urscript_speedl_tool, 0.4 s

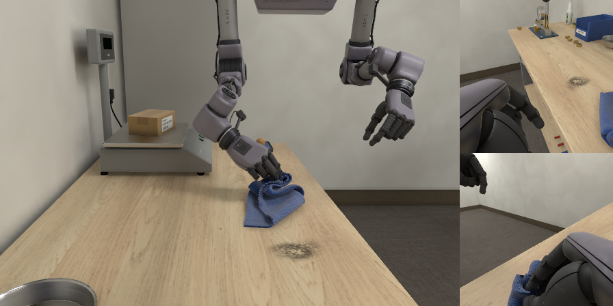R 124 313 909, 59 78 21, 48 -12 -87, 0, tips 16 39 124, 21 56 126, 5 52 124, -12 43 56, -28 40 51. L 359 205 888, -50 87 3, -4 -6 100, 24, tips 15 -19 124, 23 -74 126, 5 -43 75, -11 -40 66, -27 -38 60. Base. Camera 367, 1 27 96, 100 -2 0

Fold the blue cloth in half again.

speedl(in_tool([-0.001, -0.001, 0.005, 0.00, 0.00, -0.01]), a=5) # right
rq_move(255) # right
set_thumb([0.000, -0.016, 0.004]) # right
set_index([0.002, 0.015, 0.001]) # right
set_middle([0.000, 0.016, 0.004]) # right
set_ring([0.000, -0.003, 0.005]) # right
set_little([-0.001, -0.002, 0.005]) # right
speedl(in_tool([0.000, 0.000, 0.000, 0.00, 0.00, 0.00]), a=5) # left
rq_move(191) # left
set_thumb([0.000, 0.000, 0.000]) # left
set_index([0.000, 0.000, 0.000]) # left
set_middle([0.000, 0.000, 0.000]) # left
set_ring([0.000, 0.000, 0.000]) # left
set_little([0.000, 0.000, 0.000]) # left
set_base([0.000, 0.000, 0.000])
